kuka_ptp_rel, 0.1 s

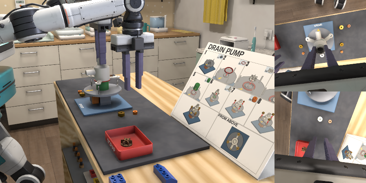R joints 105 11 -100 27 -77 100 -99, 636 -220 148, 0 0 -100, 91 42 0, 29. L joints 113 -7 -94 45 -69 101 -107, 521 -42 195, 0 0 -100, -34 94 0, 31. Torso joints 306. Camera 613 -1081 416, 4 95 -32, 100 -4 0

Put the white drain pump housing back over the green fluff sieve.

R: PTP_REL {A1 -0.01, A2 -0.03, A3 0.00, A4 -0.06, A5 0.00, A6 0.01, A7 -0.02}
L: PTP_REL {A1 -0.14, A2 0.10, A3 -0.05, A4 0.26, A5 -0.05, A6 -0.17, A7 0.11}
L: GRIP(23.1)
